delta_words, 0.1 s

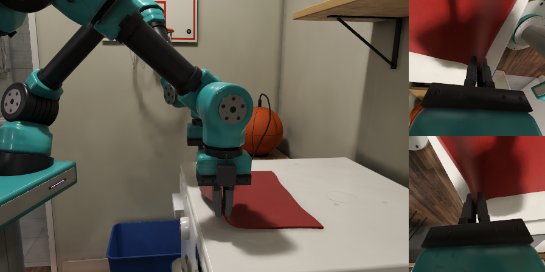R 36 265 607, 0 100 0, 100 0 9, 7. L 4 266 907, 1 100 0, -100 1 -10, 6. Camera 1156, 0 21 98, 100 -1 0

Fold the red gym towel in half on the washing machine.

R right 9 up 18 away 1 L right 10 up 18 away 1 tipaway 0 close 1
